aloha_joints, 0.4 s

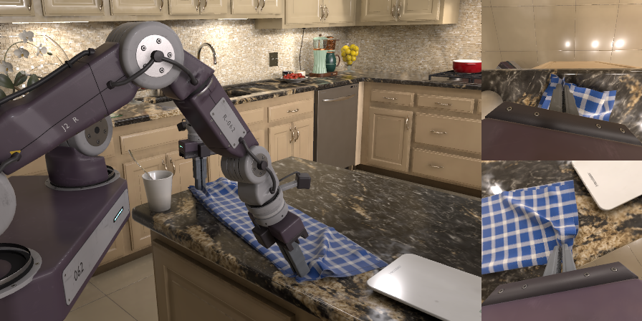R joints -35 52 95 -13 8 16, 496 110 19, 38 23 -90, 52 -85 0, 6. L joints 66 58 73 -1 50 56, 245 616 15, -2 -1 -100, 85 52 -2, 3. Torso joints 739. Camera 409 -694 480, -3 96 -28, 100 2 -3
[1.153, 1.007, 1.282, -0.020, 0.865, 0.979, 0.03, -0.612, 0.899, 1.653, -0.232, 0.133, 0.284, 0.06, 0.739]

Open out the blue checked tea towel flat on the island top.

[1.155, 0.965, 1.280, -0.003, 0.903, 0.967, 0.06, -0.609, 0.857, 1.646, -0.141, 0.176, 0.191, 0.07, 0.738]
